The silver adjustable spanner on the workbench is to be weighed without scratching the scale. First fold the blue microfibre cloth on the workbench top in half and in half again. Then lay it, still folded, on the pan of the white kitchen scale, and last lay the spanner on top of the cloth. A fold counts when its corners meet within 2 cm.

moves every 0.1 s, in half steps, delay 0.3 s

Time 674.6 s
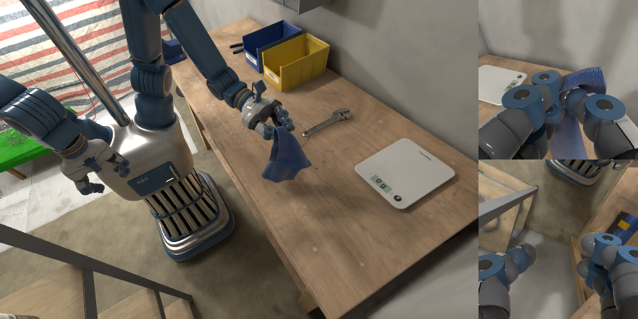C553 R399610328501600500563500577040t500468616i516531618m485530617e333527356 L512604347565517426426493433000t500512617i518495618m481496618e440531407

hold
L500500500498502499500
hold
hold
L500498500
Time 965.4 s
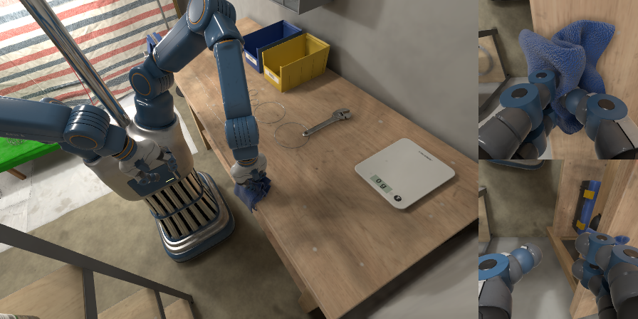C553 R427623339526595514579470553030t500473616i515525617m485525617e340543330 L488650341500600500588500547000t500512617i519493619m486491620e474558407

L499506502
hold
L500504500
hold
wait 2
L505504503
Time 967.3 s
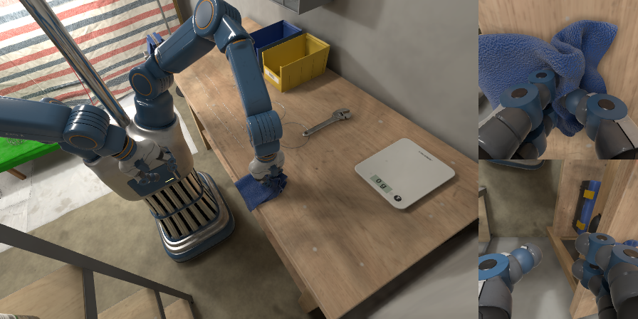C553 R427623339526595514579470553030t500473616i515525617m485525617e340543330 L503651344500600500588500547000t500512616i519493619m486491620e478563409

L534506509
L532504508
L528504508
L517504507
L507504504
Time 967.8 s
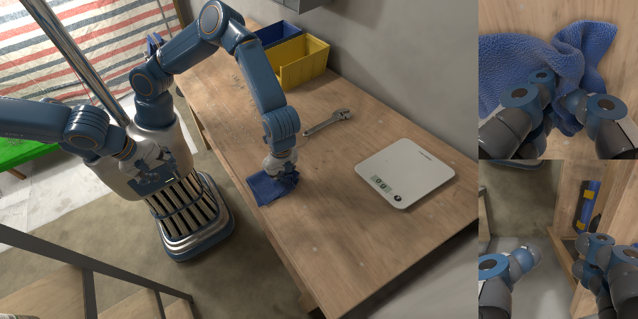C553 R426623339526595514579470553030t500473616i515525617m485525617e340543330 L512651346500600500588500547000t500512616i519493619m486491620e480566409

hold
hold
L502502501t500486490i497511494
L502498501t500494495i497502498m499504497
L502496501t500507499i497489500m499491499
L502494501t500515500i496483498m499484497
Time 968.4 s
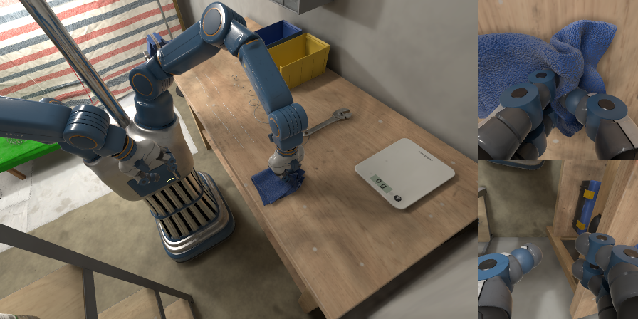C553 R427623339526595514579470553030t500473616i515525617m485525617e340543330 L515651347500600500588500547000t500512616i519493619m486491620e480567409

L502492501t500515500i496483498m500484497
L500490500t500515500i497482498m500482497
L500490500t500508500i499491499m500491499
L500492500t500502500i500496500m500496500
L499492502t500499500
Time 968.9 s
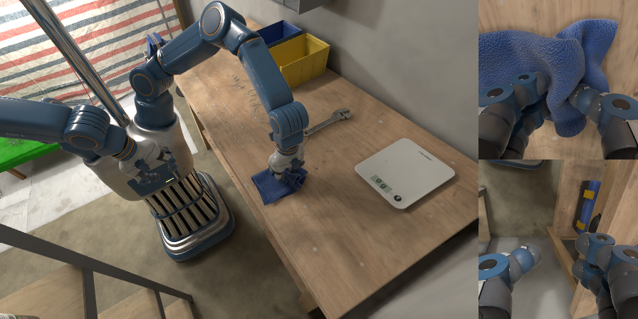C553 R427623339526595514579470553030t500473616i515525617m485525617e340543330 L515649347500600500588500547025t500526616i515478618m485478618e480566410

L499492502t500497499i500502499m500502499
L500494500t500494497i500505498m500505498
Lt500499500i501500500m500501500
Lt500498500i500501500m500502500
Lt500497499i500503499m500503499
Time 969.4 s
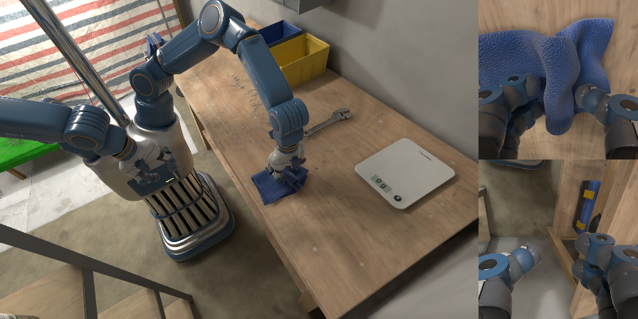C553 R427623339526595514579470553030t500473616i515525617m485525617e340543330 L515647347500600500588500547029t500527615i515475617m485475617e479565410

Lt500501501i500499501m500499501
L499488502t500502501
L497470501
L501456503499500502500
L508452506m500499500
L521460516
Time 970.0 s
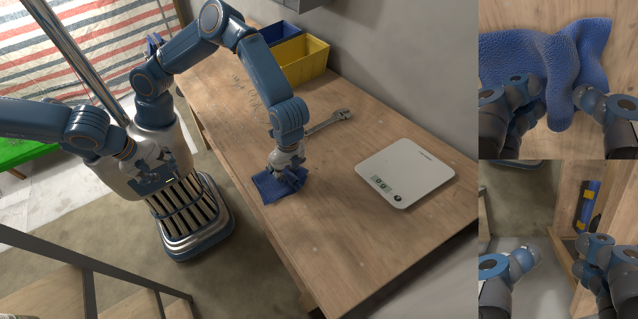C553 R427623339526595514579470553030t500473616i515525617m485525617e340543330 L515644347500600500588500547028t500526616i515475617m485475617e478564410

L534472525
L538482527
L535488523
L521494516
L508498506
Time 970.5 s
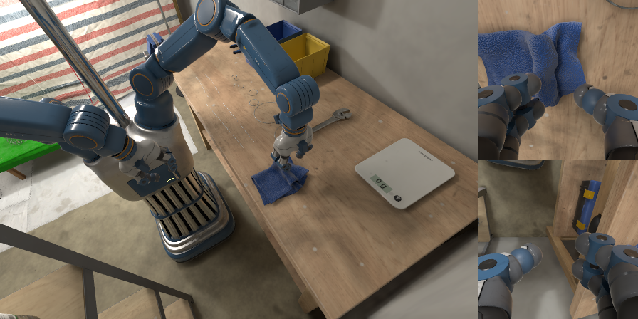C553 R427623339526595514579470553030t500473616i515525617m485525617e340543330 L521635351499600500588501547029t500527616i515475618m485475617e478562413

hold
hold
R517502498501506498500 L502500501t500497500i500503500m500503500
R538506497501514498500 L504502500t500497499i500503499m500503499
R556510496502522496500 L509504500t500498500i500503500m500502500
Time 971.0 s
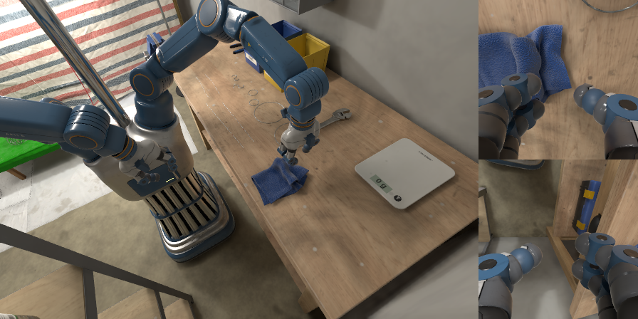C553 R427623339526595514579470553030t500473616i515525617m485525617e340543330 L524634353499600500588501547029t500527616i515475618m485475617e478563413

R572512493503528495500 L511504501t500496499i500503499m500503499
R577512491501532494500e561518500 L511504501t500493497i500506498m500506498
R581512493501534494500 L509504500t500499500i500501500m500501500
R583512492501534494500 L512504499501500498500t500502501i500499501
R583512492501534494500 L512504499m500498501
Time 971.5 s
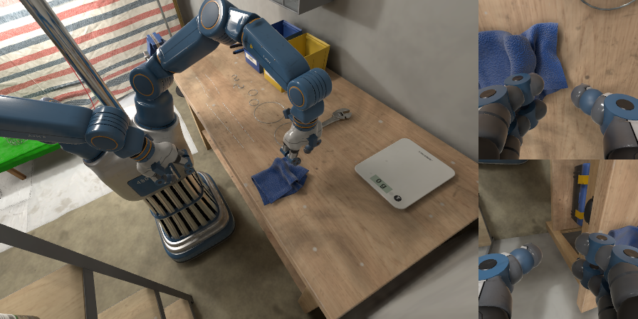C553 R443626338532594510588467535030t500473616i515525617m485525617e353547330 L526635353499600500588501547021t500522615i515478617m485478617e479565412

R582512491502534492500 L511504501
R582514491502534492500 L511504501i500499500
R583514492501532494500 L511504501
R585512493501532494500 L510506498
R583514492501530494500 L509506500
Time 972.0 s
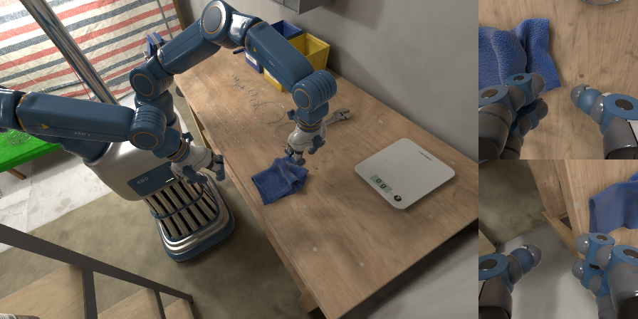C553 R465630335539592500592461505030t500473616i515525617m485525617e371553335 L530637353500600500588500547023t500524616i515478618m485478617e480567411

R581518493501526494500 L507508499
R580524495500520496500 L503512499
R582528495500512496500 L497516496
R581534497499506497500 L493518496
R575536499 L491520495
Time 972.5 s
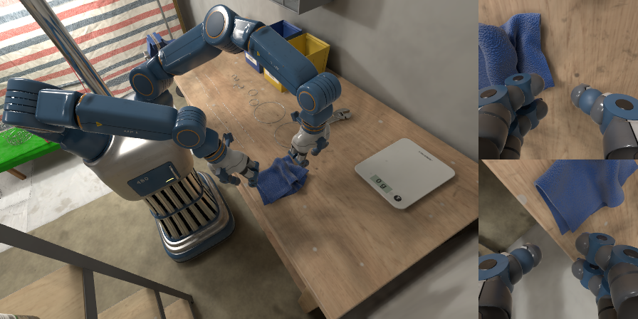C553 R488635333541591492589458482030t500473616i515525617m485525617e391565343 L532639353500600500588500547023t500524616i515478617m485478617e481569410

R558538501 L492526498
R540540501 L496530500
R521536500 L497530501
R507528499 L498526499
R501514498 L498514499
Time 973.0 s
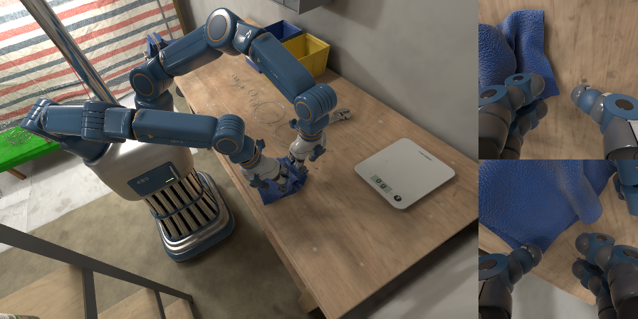C553 R505645333542590491588457479030t500473616i515525617m485525617e407591354 L530646352500600500588500547024t500524616i515478617m485478617e482571410

hold
hold
hold
hold
hold
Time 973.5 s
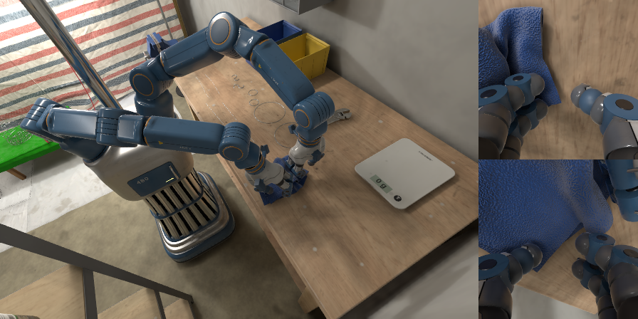C553 R506649333542590490588457479030t500473616i515525617m485525617e408594354 L530649352500600500588500547023t500524616i515478617m485478617e483573409

R499502502 L499502502
R499508502 L499508502
R500512500 L500512500
R500514500 L500512500
R500512500 L500508500
hold
L500502500
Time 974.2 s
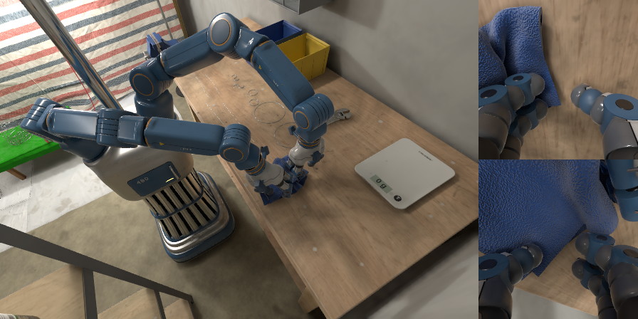C553 R506651333542590490588457479029t500474615i515525617m485525617e408595354 L530651352500600500588500547023t500524616i515478617m485478617e483574409

hold
Rt500497502 Lm500499500
hold
Rt500496502 Lm500499501
Rt500496502 L500502500
L500504500i501499500m500499501
Rt500495502
Li501499501m500498501
Rt500495502 L500504500
Rt500494502
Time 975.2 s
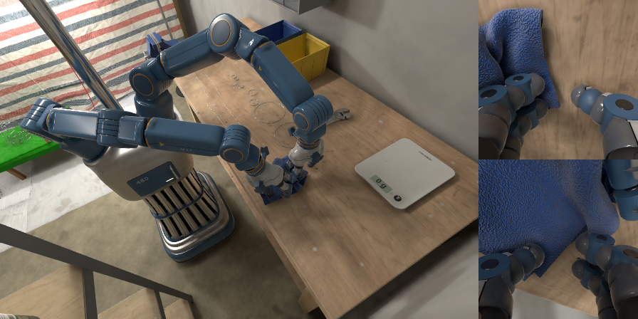C553 R506651333542590490588457479028t500475615i515525617m485525617e408595354 L530652352500600500588500547023t500524616i515478617m485478617e483574409

hold
Li500499500
Rt500494502
L504502502
Rt500493502 L508502502
L513504505m500498500
L517504507
L520502508
Rt500493502 L524502510
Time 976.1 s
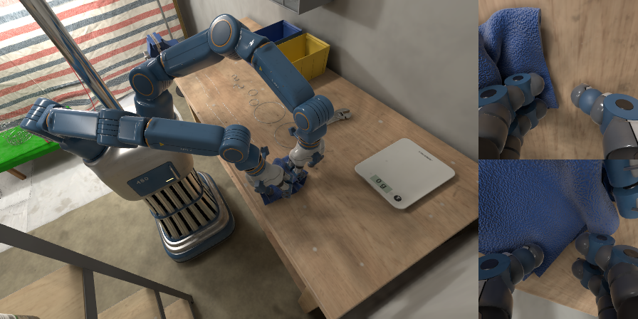C553 R506651333542590490588457479029t500474616i515525617m485525617e408595354 L531652352500600500588500547024t500524616i515477618m485477618e484575409

L525504509
L525504509
Rt500493502 L527504510m500501500
L526504511
Rt500492502 L522504509501500498500m500502500
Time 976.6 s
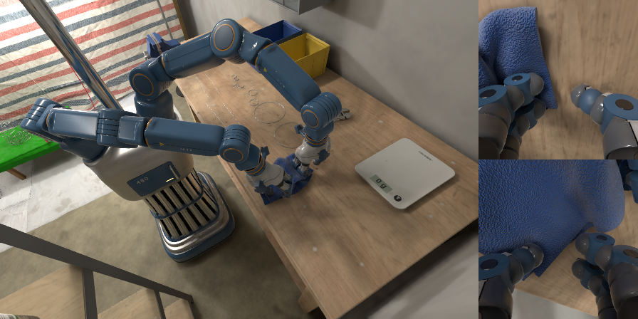C553 R506651333542590490588457479029t500474616i515525617m485525617e408595354 L536652354500600500588500547025t500524616i515477618m485476617e485578408

L522504509
L520504508
L519504508
L513504505i500501500m499502500
Lm499502500
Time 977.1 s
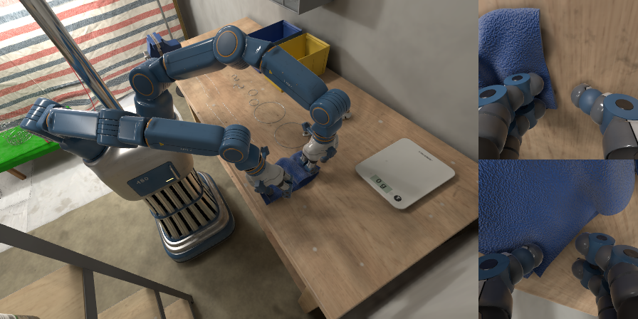C553 R506651333542590490588456479029t500473616i515525617m485525617e408595354 L542652356500600500588500547025t500524616i515477618m485476618e486582407

Rt500492503
L502500501
hold
L502502501
L504504502
L507504504
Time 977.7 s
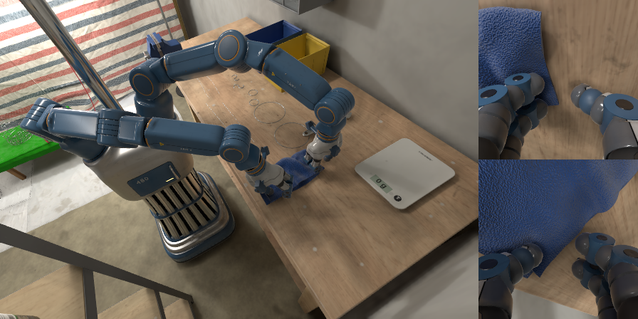C553 R506650333542590490588456479030t500473616i515525617m485525617e408595354 L544653357500600500588500547023t500524616i515478618m484478618e486583406

L509504505
L512504504m500499500
Rt500493502 L510504503
L507504504
L505504503
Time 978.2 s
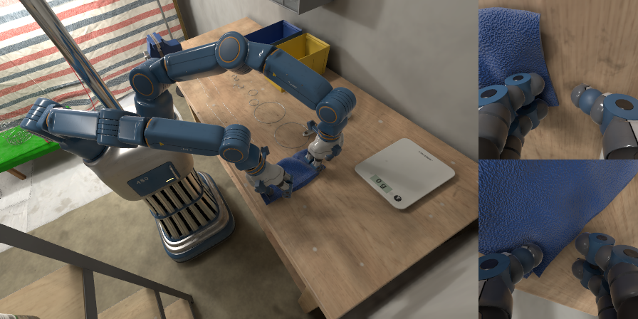C553 R506650333543590490588456479030t500473616i515525617m485525617e408595354 L545653358500600500588500547023t500524616i515478618m484478617e486585406

hold
Lm501500500
L502504501i500500499
Rt500493501
hold
L502504501500502500500i500499500
L503506499500506500500
L504506500500510500500
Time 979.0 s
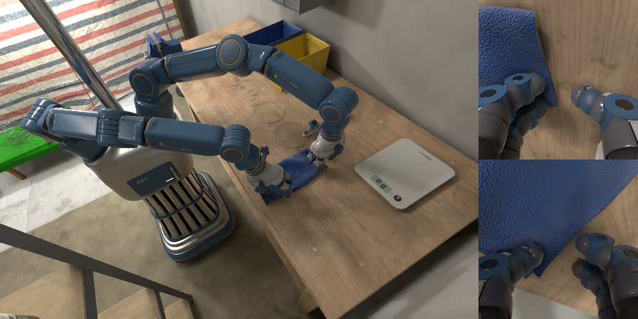C553 R506651333542590490588456479029t500473616i515525617m485525617e408595354 L546654358500600500588500547024t500524616i515478617m485478617e486586405

L504506500501512498500i500500501
L504506500501514498500m500499500
Rt500492503 L504506500500514500500
L504506500500510500500
L504506500501506498500
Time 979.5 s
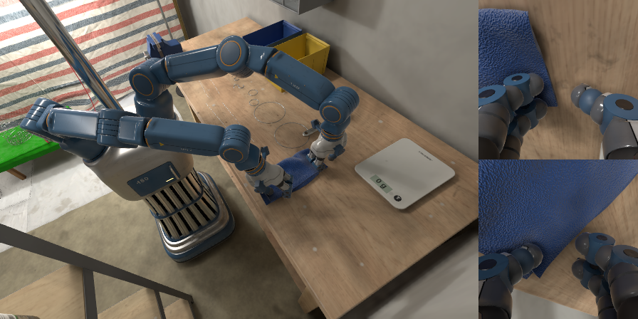C553 R506651333543590490588456479030t500473615i515525617m485525617e408595354 L547654358501600500592500539024t500524616i515477617m485478617e487587405

L504506500503504499500m499500501
hold
Rt500493502
L502508501
hold
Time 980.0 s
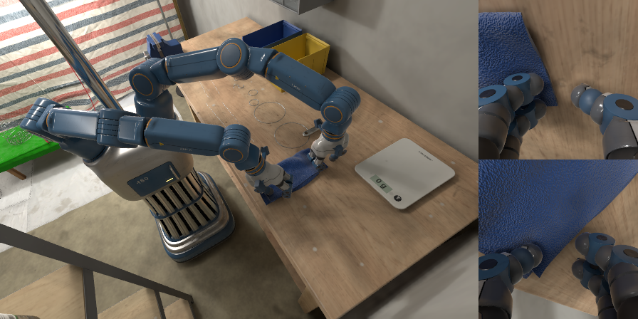C553 R506650333543590490588456479030t500473616i515525617m485525617e408595354 L548654358500600500594500534024t500524616i515477617m485477617e487588404

R500500500 L502496501t500506500i500494500m499494500
R500480500 L502478501t500511500i500487500m499486500
R495464502500498500500 L498462499500508500500t500516500i500479499m500479499
R483458502498496499500 L491454500498518499500t500516500i500483500
R472468501497492501500t500504499 L485462499498526499500t500511500i500489500m500490500
R467482503499490502500t500506498 L485474499500532500500i500496500
R466492505499490502500 L483484498500534500500m500499500
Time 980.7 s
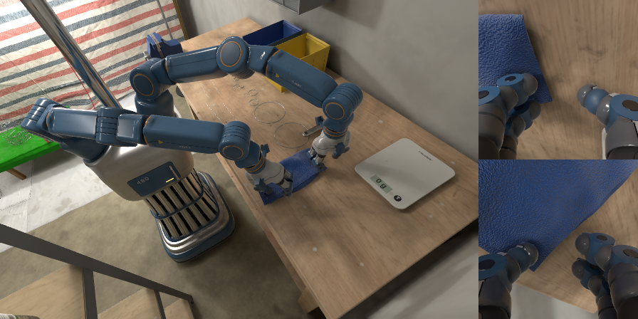C553 R505645333542590491588457480036t500467618i515525617m485525617e406588352 L548648358500600500596500530047t500535616i515465618m484465618e486584405

R465494502499490502500t500504499 L482486500500534500500
R466492505499490502500 L481486501500536500500
R466492505499490502500 L482486500500536500500
R466494505499490502500 L482488500500536500500
R464494504499488502500 L482486500500536500500
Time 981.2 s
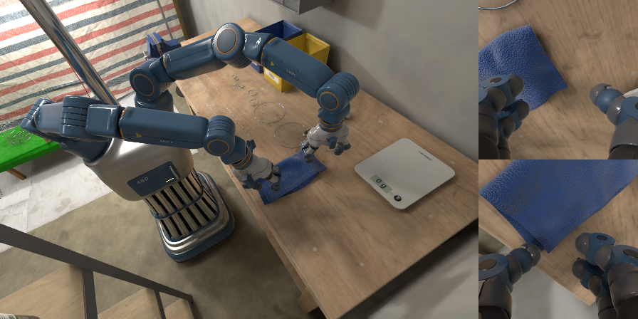C553 R496642334542590493590457489030t500472616i515525617m485525617e398575345 L543642358501600500600499499062t500543616i515458618m484458617e485578409

R464494504499488502500 L482486500500536500500
R466494505498490504500 L482486500500536500500
R467494503498490504500 L482486500500534500500
R465494502499490502500 L482488500500534500500
R464494504497490501500 L482486500500536500500
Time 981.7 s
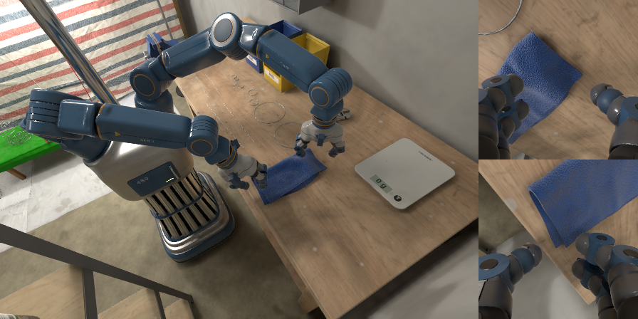C553 R487640335541591496591459499029t500473616i515525617m485525617e390567341 L538639357501600500594499465062t500543616i515458618m484458617e484574413

R466494505497490501500 L482486500500536500500
R468494506499490502500 L483488498500536500500
R469496504499490502500 L483490498500536500500
R469496504499490502500 L485490499500534500500
R469494504499490502500 L487490500500534500500
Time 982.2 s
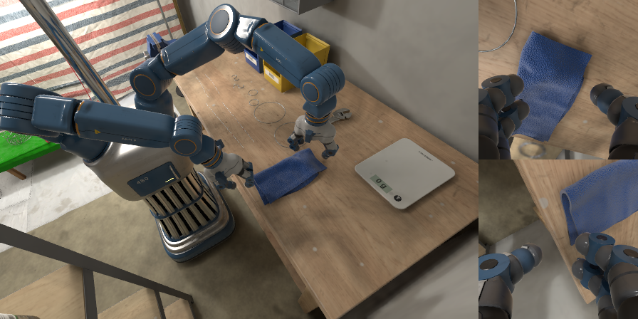C553 R478639335540591498591460508029t500473616i515525617m485525617e383561338 L533635357501600500577499436062t500543616i515458618m484458617e483570416

R470496505499492502500 L487490500500536500500
R472496506499492502500 L487492500502536501500
R474496507500492500500 L488492498500536500500
R473496504500492500500 L488494498499536502500
R473496504499492502500 L489494499500534500500
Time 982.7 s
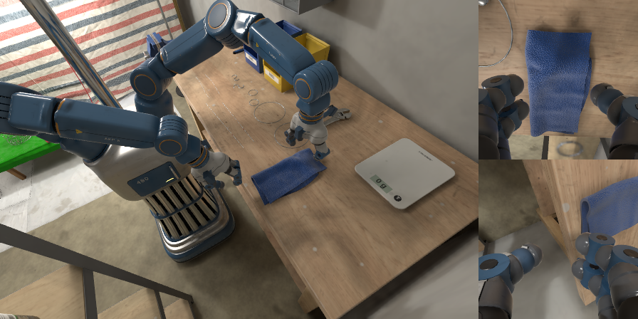C553 R469638336539592500591461517029t500473616i515525617m485525617e376556335 L530633357500600500551499414062t500543616i515458618m484458617e482568417

R476496508499492502500 L489494499500534500500
R476498508500492500500 L489494499500536500500
R477496506500492500500 L490496497500536500500
R478496507500494500500 L493496496500536500500
R478498507502494501500 L494498499500536500500
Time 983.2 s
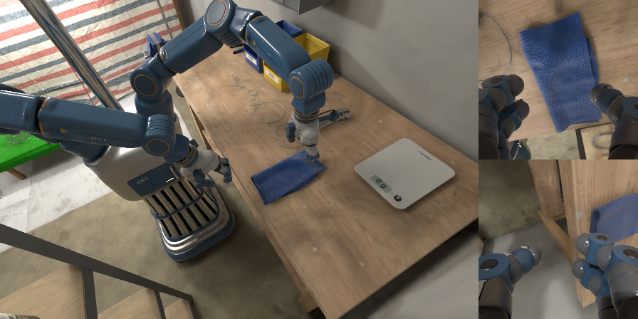C553 R462637338539592503589462524029t500473616i515525617m485525617e371553334 L527631356500600500520500402062t500543616i515458618m484458617e482567419

R478498507500494500500 L492498498500534500500
R478498507500492500500 L492498498500534500500
R478498507500492500500 L492498498500536500500
R478498507500494500500 L492498498500536500500
R480498508500494500500e482498491 L492498498500536500500
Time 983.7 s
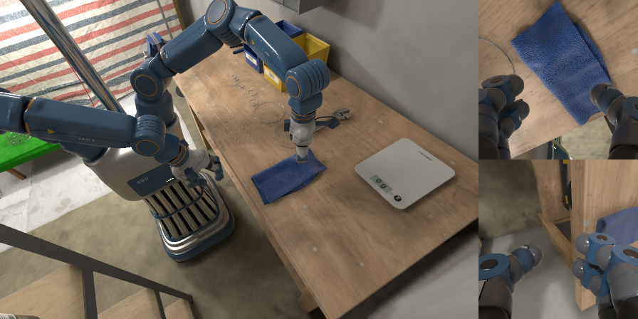C553 R456636340539592505587462529029t500473616i515525617m485525617e366551333 L524630355500600500486500401062t500543616i515458618m484458617e482568420

R478496507500494500500 L492498498500536500500
R479498505499492502500 L492496498500536500500
R478498507500492500500 L492496498500534500500
R478498507502494501500 L492498498500534500500
R478496507502494501500 L493498496500536500500
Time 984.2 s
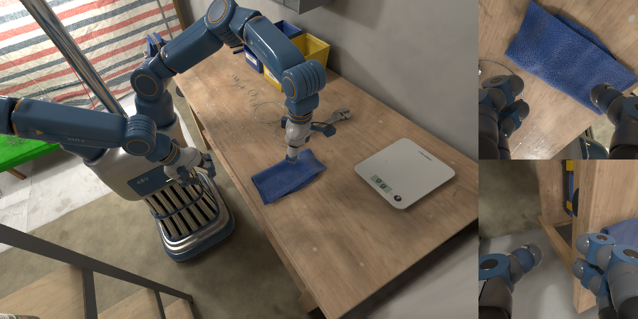C553 R451635341538592507585462535029t500473616i515525617m485525617e361550331 L522630354500600500453500412062t500543616i515458618m484458617e482568420

R478498507500494500500 L493496496500536500500
R480498508500494500500 L492498498500534500500
R480498508500494500500 L491498500500534500500
R481498506500494500500 L494498499500532500500
R484498505500494500500 L495498497500526500500
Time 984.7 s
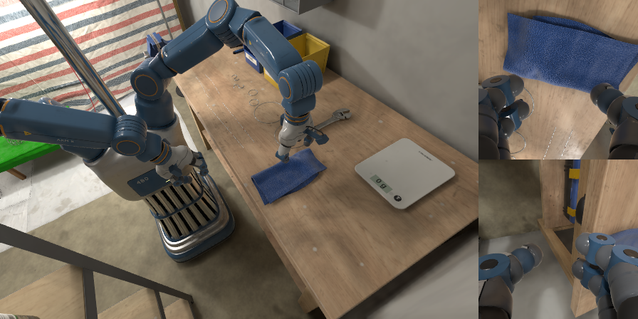C553 R445635343538592510583462540029t500473616i515525617m485525617e356548330 L520629353500600500426500432062t500543616i515458618m484458617e483569421

R489498503500496500500 L496498498500520500500
R492498503 L497498501500512500500
hold
hold
hold
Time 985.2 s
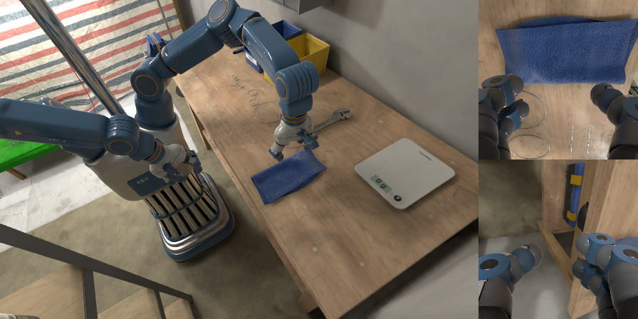C553 R441635344537592512581462544029t500473616i515525617m485525617e353547330 L519629353500600500412500453062t500543616i515458618m484458617e483569421

L496518491
L489538483501500498500
L485552476502500496500
R500500500 L486558475502498496500
L487558477
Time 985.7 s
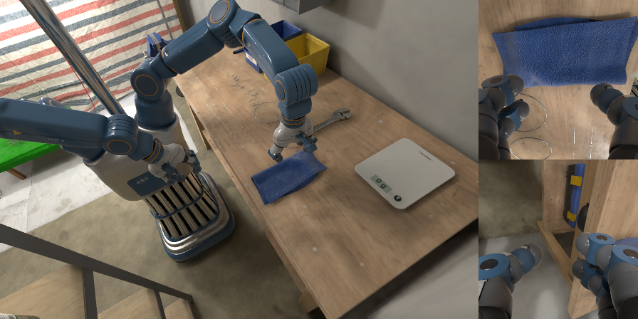C553 R441634344537592512581462544029t500473616i515525617m485525617e353547330 L518633351500600500411500453062t500543616i515458618m484458617e483571420

L491556484501500498500
L494546490
L497536496
L500518500
hold
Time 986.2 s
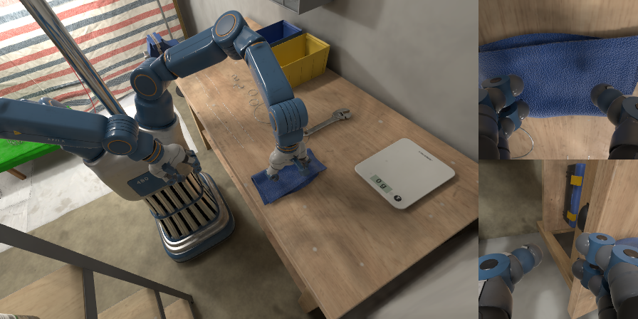C553 R441635344537592512581462544029t500473616i515525617m485525617e353547330 L515648346502600502412503453062t500543616i515458618m484458617e486577415

hold
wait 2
L499500502
L499506502
L500508500
L498508499
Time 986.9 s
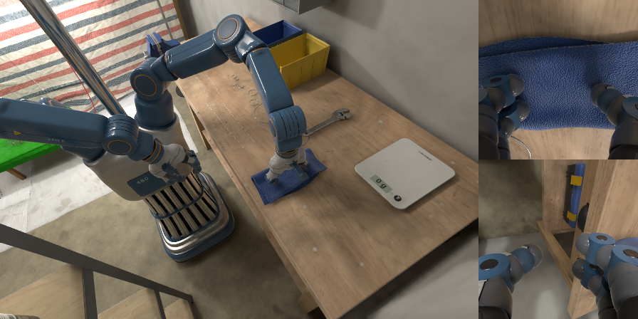C553 R441635344537592512581462544029t500473616i515525617m485525617e353547330 L515651346502600502412503453062t500543616i515458618m484458617e486578415

L498504499
hold
L500502500
Lt500501500
hold
hold
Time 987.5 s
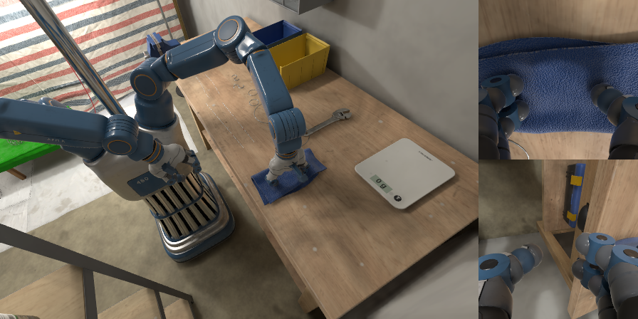C553 R441634344537592512581462544029t500473616i515525617m485525617e353547330 L515652346502600502412503453062t500543616i515458618m484458617e486579415

hold
hold
L499502502
L500504500
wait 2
L497502501
L490502502t500501500
L483502502
L476502503m501500501
L471502503
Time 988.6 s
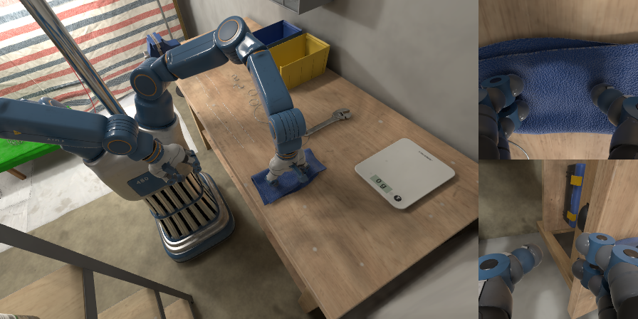C553 R441635344537592512581462544029t500473616i515525617m485525617e353547330 L515653346502600501412503453063t500543616i515458617m484458617e486579415

L467502503
L464504504m500501500
L461504505
L461504505t500502500
L464504504
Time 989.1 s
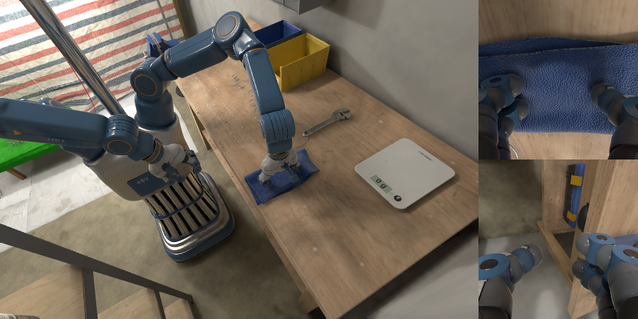C553 R441634344537592512581462544029t500473616i515525617m485525617e353547330 L508653346503600501412503453063t500543616i515458617m485457618e485576417

L469504504i500500499
L473504504m499501499
L478504502
L486504501
Lt500501501
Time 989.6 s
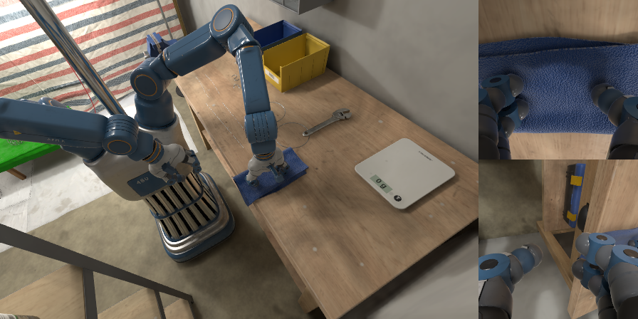C553 R441634344537592512581462544029t500473616i515525617m485525617e353547330 L499653347503600501412503453063t500544616i515458617m485458618e484572418

Li500500501
hold
L499504502501500498500
Rt500494500i500506500m500506500 L499492502t500494500i500506500m500506500
Rt500488500i500512500m500512500 L499472502t500488500i500511500m500511501
R505504498501498498500t500484500i500517500m500517500 L508454502i500512500m500512501
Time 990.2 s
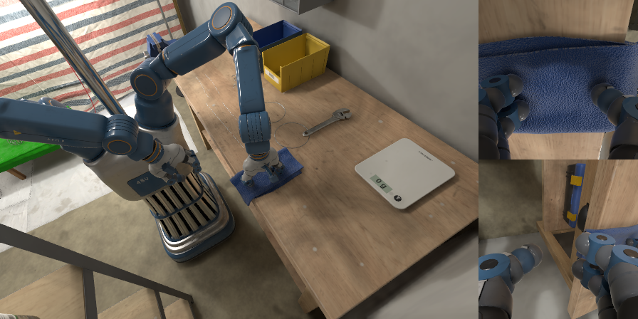C553 R441634344537592512581462544029t500473616i515525617m485525617e353547330 L496653347503600501412503453063t500543616i515458617m485458617e484572419

R514510494505498494500t500486500 L522444505500500500500t500487499i500512500m500512500
R526520489511498488500 L537448511t500496499i500503499m500503499
R541530483515498481500 L556458514499500502500t500491497i500507498m500507498
R547534480517498477500 L567464515t500497500i500504500m500504500
R547536480517498477500 L569468516499500502500t500496499i500503499m500504499
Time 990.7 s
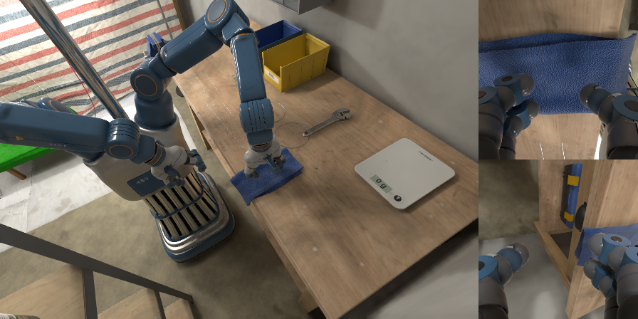C553 R444637343541590516579456543061t500457616i515541618m485541617e354551326 L501641349503600501412503453037t500530616i515470617m485471617e482567420

R549536480517498477500 L569468516499500502500t500493497i500506498m500506498
R549538480516498479500 L570470517t500501500i500499500m500499500
R546538481516500479500 L571474515t500497500i500503500m500503500
R545538483513500480500 L573478511500500500500t500503503i500499502m500499502
R544538485510500481500 L574478510t500499500i500501500m500501500
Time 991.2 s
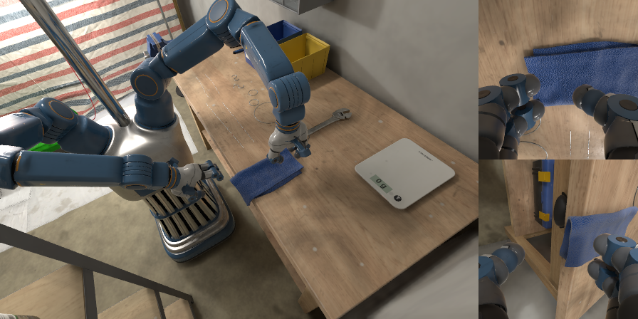C553 R457647337558576530567435536065t500455616i515543617m485543617e357572313 L520632353501600500412501453025t500524613i515475616m485476616e483569420

R545538488510500481500 L573480511t500494498i500505499m500505499
R537534490508500484500 L561484509t500502500i500500501m500499500
R527526492507500488500 L546490506t500503501i500499501
R516514495 L529492504m500497501
R505506498
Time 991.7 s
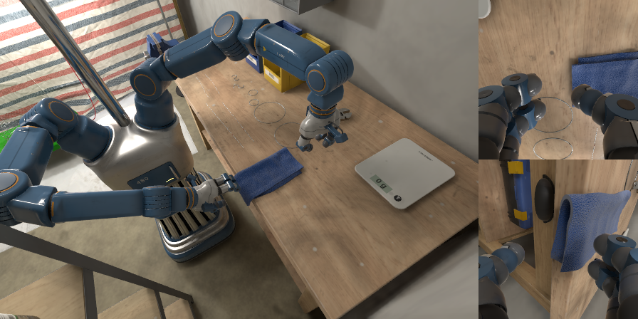C553 R469657333569561538554421529065t500455616i515543617m485543617e359596307 L539627356500600500412500453022t500522614i515477616m485477616e485577411

R501500503499500497500
hold
hold
R507500504
R521502511
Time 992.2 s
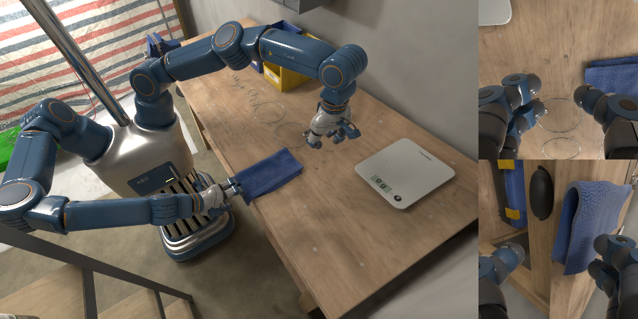C553 R471659333572558539551419528065t500455616i515543617m485543617e360602306 L543626356501600500412501453029t500527616i515475617m485475617e485579407

R531504519
R535504519500502500500
R535504519
R535502519
R528496515
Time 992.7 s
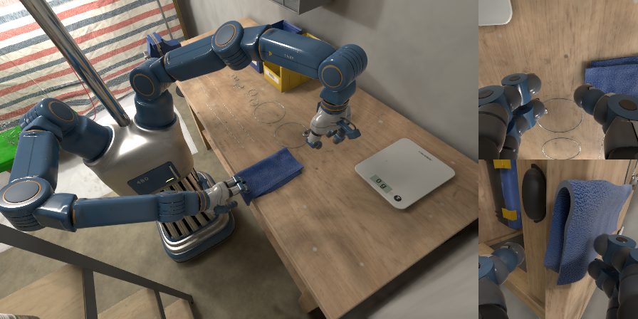C553 R477660336572558538551419528065t500455616i515543617m485543617e366602309 L543626356501600500412501453029t500527616i515475617m485475617e485579407

R515484510
R506482505
hold
hold
hold
